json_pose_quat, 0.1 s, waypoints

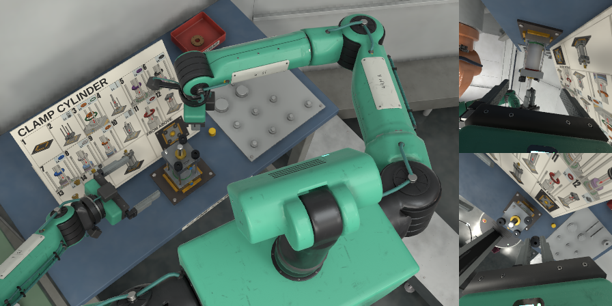R 510 -40 210, 0 0 -100, 90 -44 0, 19. L 464 134 138, 26 -94 -21, 96 26 0, 110. Base. Camera -90 230 1436, 36 -22 -91, -46 -89 4
{"right": {"position": [0.510, -0.040, 0.210], "rotation": [0.001, 0.849, 0.528, -0.001], "gripper": 0.019}, "left": {"position": [0.464, 0.134, 0.138], "rotation": [0.500, 0.471, 0.617, -0.383], "gripper": 0.110}, "base": [0.000, 0.000, 0.000]}

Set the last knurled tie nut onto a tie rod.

{"right": {"position": [0.511, 0.005, 0.210], "rotation": [0.000, 0.758, 0.652, 0.003], "gripper": 0.011}, "left": {"rotation": [0.498, 0.470, 0.620, -0.382]}}
